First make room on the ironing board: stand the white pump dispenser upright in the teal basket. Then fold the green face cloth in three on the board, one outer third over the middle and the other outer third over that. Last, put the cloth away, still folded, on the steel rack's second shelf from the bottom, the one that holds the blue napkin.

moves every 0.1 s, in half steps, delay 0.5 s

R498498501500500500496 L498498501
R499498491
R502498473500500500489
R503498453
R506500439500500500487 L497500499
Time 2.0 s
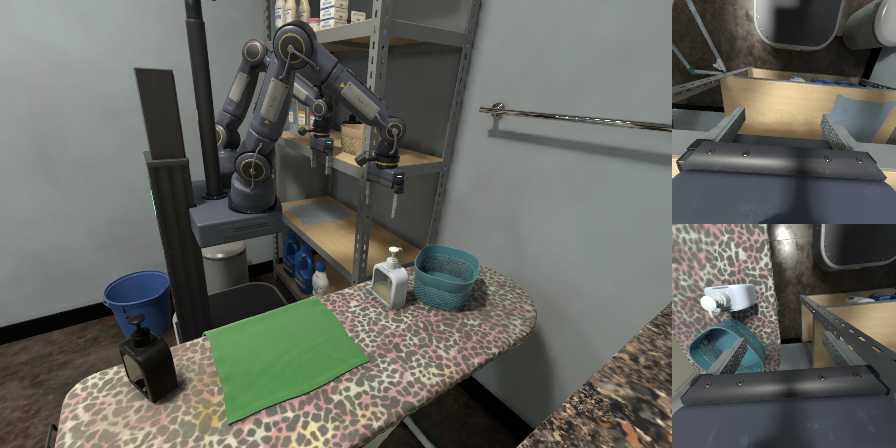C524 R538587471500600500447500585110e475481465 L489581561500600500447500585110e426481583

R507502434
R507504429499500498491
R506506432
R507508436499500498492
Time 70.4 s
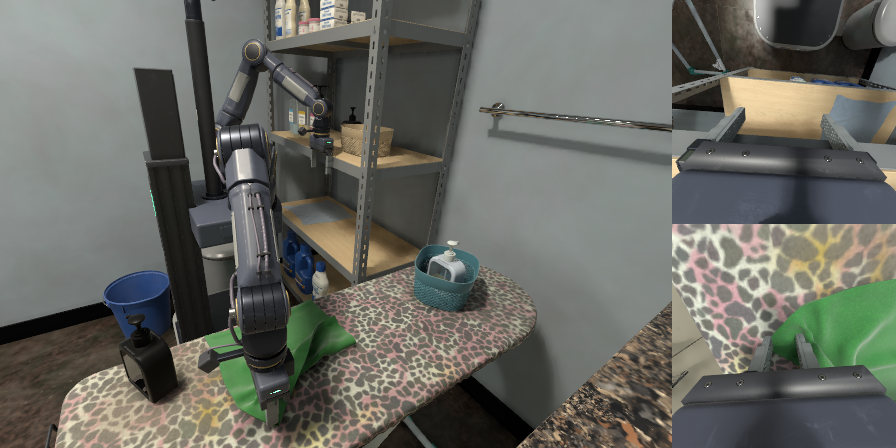C524 R476640348500600500457500590033e457533407 L489581561500600500447500585110e426481583

hold
hold
hold
hold
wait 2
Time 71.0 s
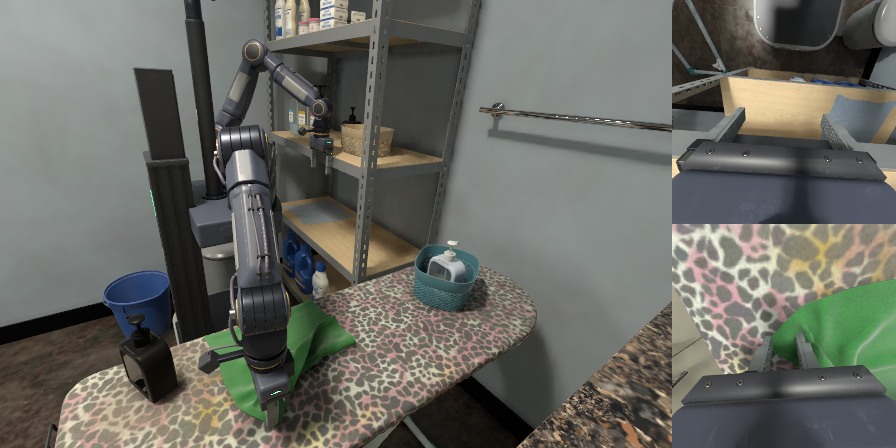C524 R476640348500600500456500590033e457533407 L489581561500600500447500585110e426481583

R498502501
hold
R498504501
R500504500500500500494
hold
R500504500500500500490
hold
R500504500500500500493
R501504497
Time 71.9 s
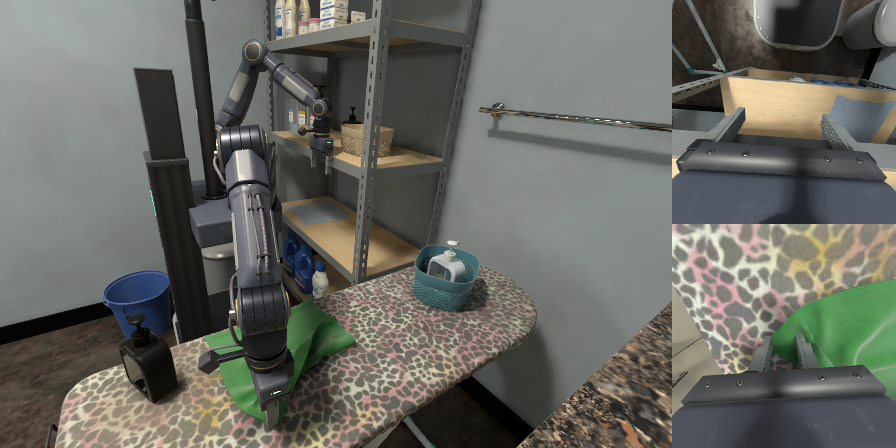C524 R476641348500600500457500590033e457533407 L489581561500600500447500585110e426481583

R501504497500500500496
hold
R500506500500500500495
hold
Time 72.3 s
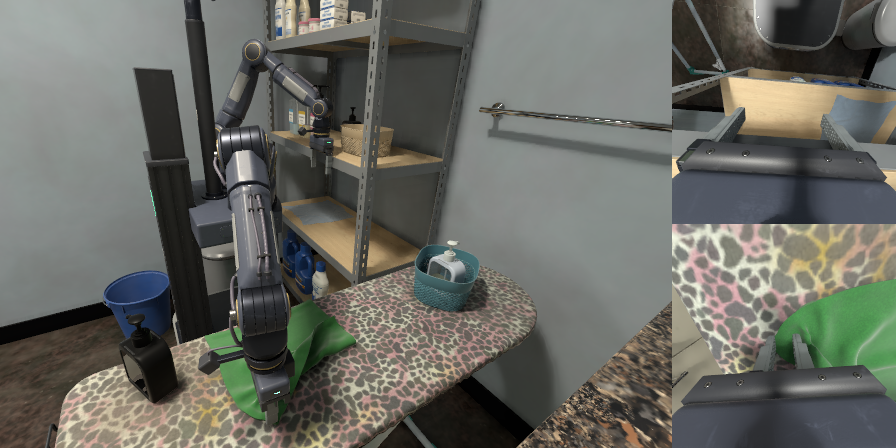C524 R477641347500600500457500590017e457534407 L489581561500600500447500585110e426481583

R500504500499500498497
hold
R500504500
R500504500500500500500
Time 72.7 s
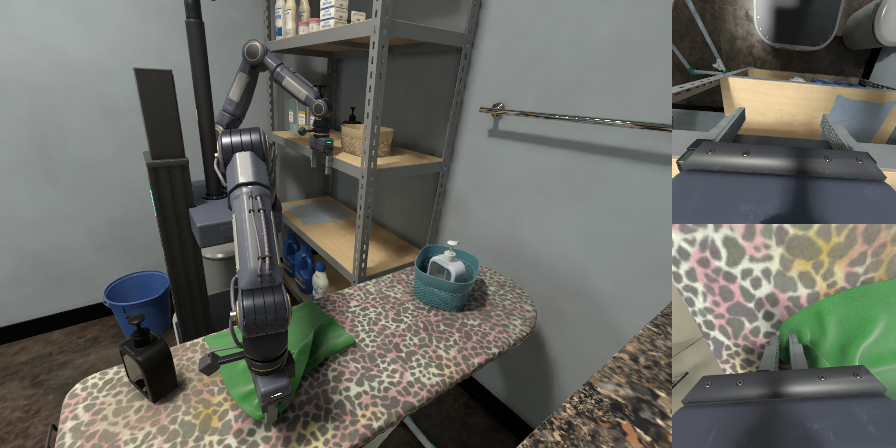C524 R477641347500600500457499590008e457535406 L489581561500600500447500585110e426481583

hold
R500504500500500500490
hold
hold
hold
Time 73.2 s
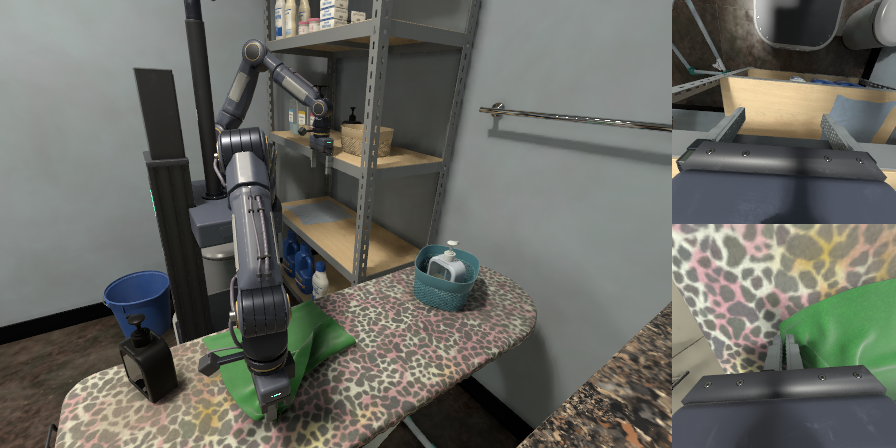C524 R477641347500600500457500590005e457535406 L489581561500600500447500585110e426481583

R500506500
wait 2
R498496501499502498500
R496492500495504496500
R494486502492506495500
R493478504491508496500
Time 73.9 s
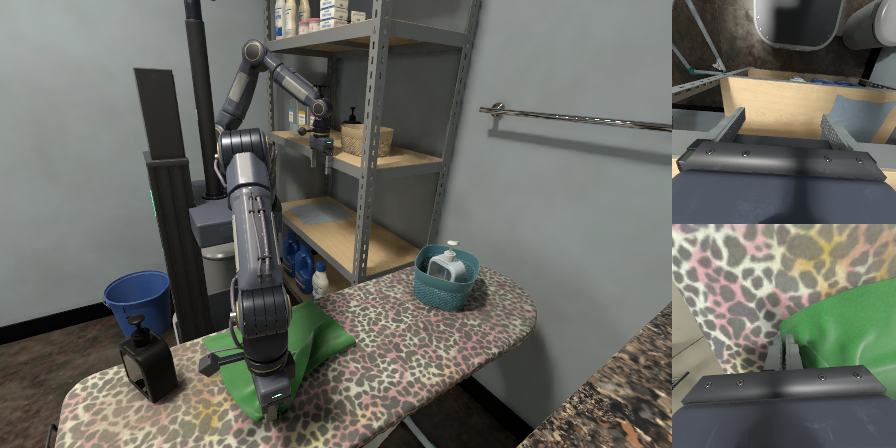C524 R477641346500600501457499590005e457535406 L489581561500600500447500585110e426481583

R493474504491508496500
R492476505491508496500
R492478505491508496500
R492478505490508495500
R490480506490508495500
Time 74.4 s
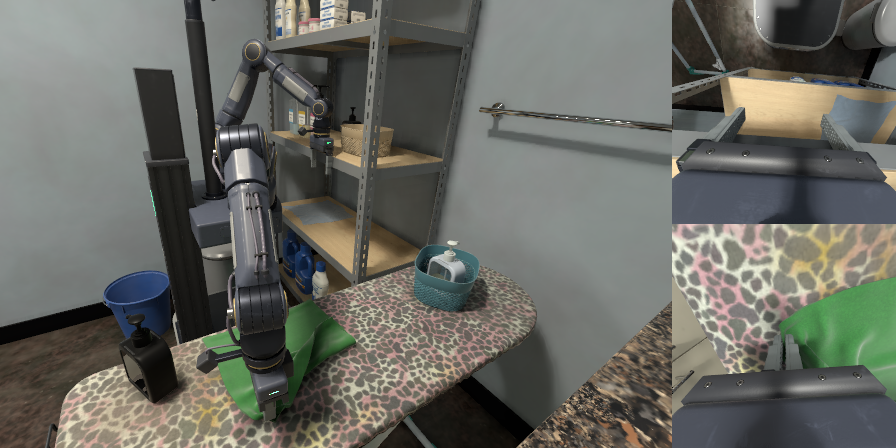C524 R476640346502600498459503591004e456532407 L489581561500600500447500585110e426481583

R488482510488508496500
R488484510488508496500
R486484511488508496500
R483486514488508496500
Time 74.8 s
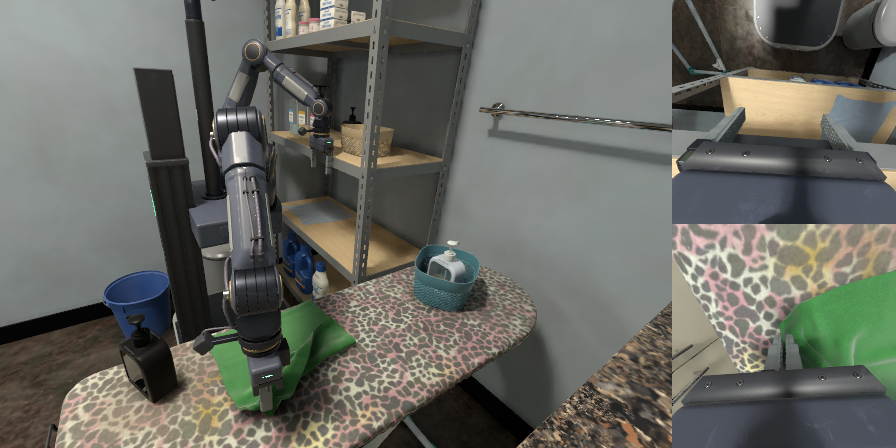C524 R475635347504600491464510593004e455524409 L489581561500600500447500585110e426481583

R477486517486508497500
R476486518485508495500
R475488521485508495500
R475490523485508495500
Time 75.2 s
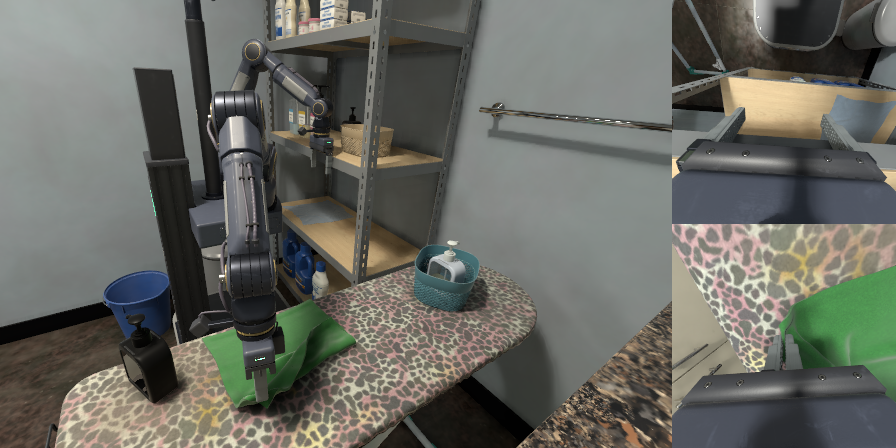C524 R473631349506598481471520594004e453516413 L489581561500600500447500585110e426481583

R476492522485506498500
R478494521486506497500
R478496521486504497500
R477500524486504497500
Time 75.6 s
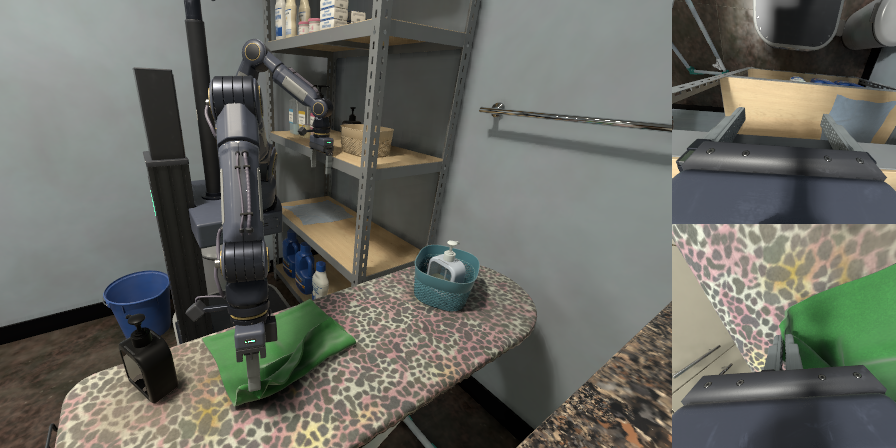C524 R468628352508595471477530593004e451509417 L489581561500600500447500585110e426481583

R477504524487502499500
R477510524489502498500
R475514523489502498500
R474518526489502498500
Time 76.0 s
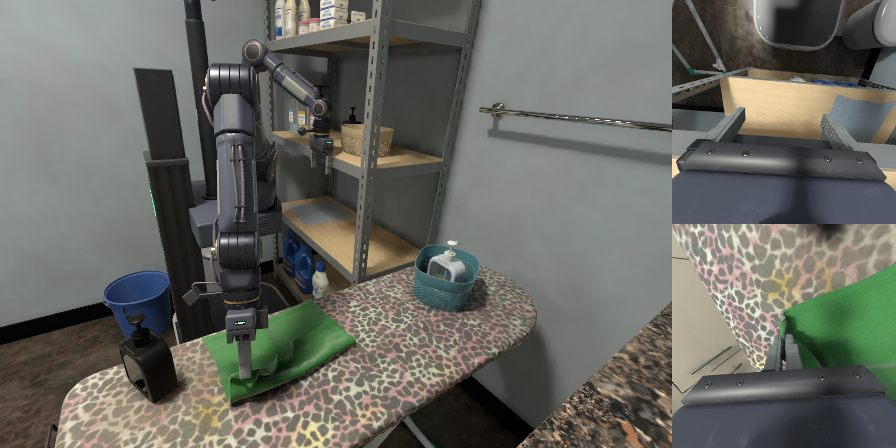C524 R464627356508592462481539590004e450506419 L489581561500600500447500585110e426481583

R475520528489502498500e496512490
R476524529489502498500e504518488
R478526528490502499500e507522486
R482522523493500500500e507522486
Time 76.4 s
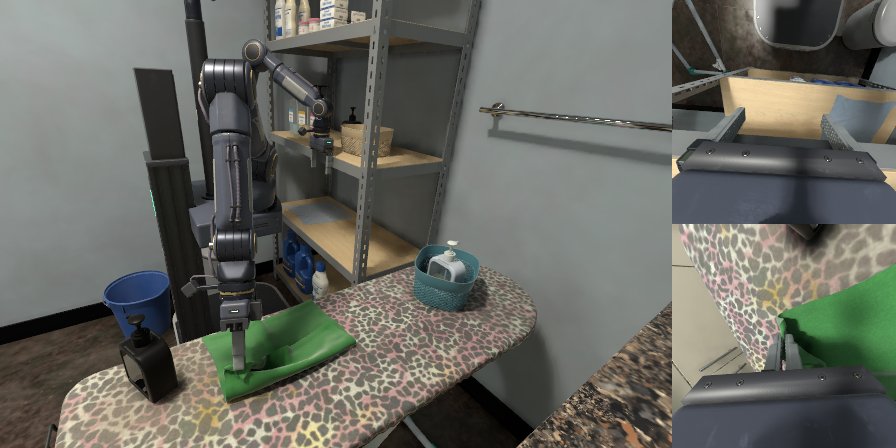C524 R459629361509588454484547587004e447505419 L489581561500600500447500585110e426481583

R486518519494500499500e509520487
R492510510
hold
hold
